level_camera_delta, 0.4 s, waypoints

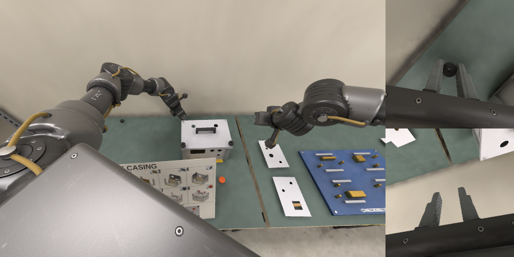R 282 445 404, 5 74 67, -100 0 8, 30. L -61 690 643, 29 94 18, 52 0 -85, 23. Base. Camera 732, 0 78 62, 100 0 0

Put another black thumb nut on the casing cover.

R500500499 L595367469510495500477 B500500500
